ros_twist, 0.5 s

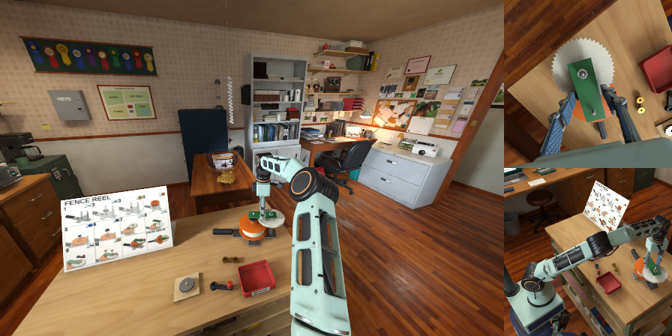R 624 -232 144, 0 0 -100, -91 42 0, 60. Camera 5 98 683, 84 -37 -39, -40 -92 0

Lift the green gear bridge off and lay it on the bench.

twist: {linear: {x: 0.000, y: 0.000, z: -0.001}, angular: {x: 0.00, y: 0.00, z: 0.00}}
gripper: {position: 0.035}
